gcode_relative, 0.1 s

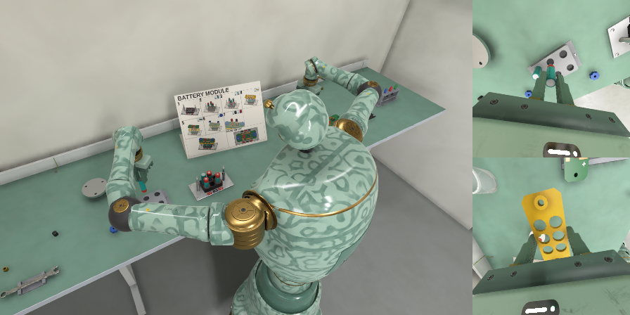R 419 -578 148, 0 0 -100, -100 4 0, 58. L 564 289 140, 0 0 -100, -86 -51 0, 20. Base. Camera -180 536 966, 49 -51 -71, -70 -71 2

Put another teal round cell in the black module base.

T1 G91 G1 X0.0 Y0.0 Z0.0 A0.0 B0.0 C0.0 S47.5
T2 G91 G1 X-7.7 Y-18.7 Z10.0 A0.0 B0.0 C0.0 S0.0
